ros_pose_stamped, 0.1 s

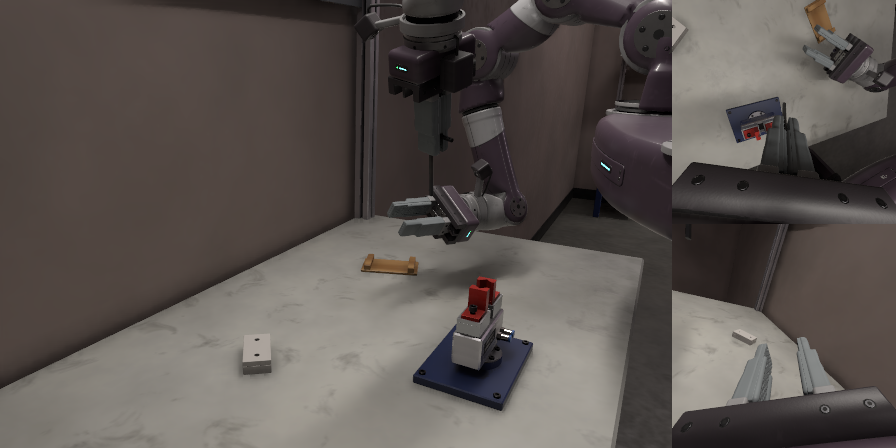R 412 -115 136, 68 73 5, 61 -60 51, 32. L 344 43 286, 0 -34 -94, -53 -79 29, 4. Base. Camera 238 702 378, 32 -90 -29, -94 -33 0
right_pose: {position: {x: 0.4123, y: -0.1150, z: 0.1363}, orientation: {x: -0.538, y: -0.433, z: -0.716, w: 0.100}}
right_gripper: {position: 0.0318}
left_pose: {position: {x: 0.3440, y: 0.0429, z: 0.2863}, orientation: {x: 0.946, y: -0.273, z: 0.049, w: 0.168}}
left_gripper: {position: 0.0042}
base: {forward: 0.0000, left: 0.0000, turn_left: 0.000}

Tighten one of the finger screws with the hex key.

right_pose: {position: {x: 0.4124, y: -0.1149, z: 0.1363}, orientation: {x: -0.537, y: -0.434, z: -0.716, w: 0.100}}
left_pose: {position: {x: 0.2992, y: 0.0757, z: 0.2677}, orientation: {x: 0.948, y: -0.305, z: 0.020, w: 0.084}}
left_gripper: {position: 0.0000}
